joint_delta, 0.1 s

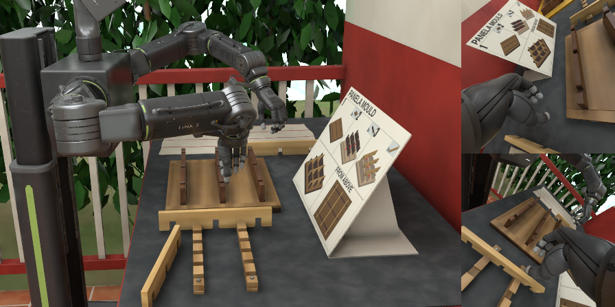R joints 121 74 -118 104 133 -77 -73, 420 -292 937, 0 0 -100, -12 99 0, 28, tips 13 19 105, 18 59 106, 3 59 106, -11 60 102, -23 62 92. L joints 113 50 -114 108 97 -44 9, 524 131 916, -2 0 -100, -67 74 1, 28, tips 13 -19 104, 18 -60 106, 3 -59 106, -10 -60 102, -23 -61 92. Torso joints 605. Base. Camera 480 -1431 1392, -4 94 -34, 100 4 -1

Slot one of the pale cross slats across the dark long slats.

R500500500500500499500501t500500500r500500500l500499500 L454521541408652457210500t500500500m500500500r500500500l500500500 B500500500
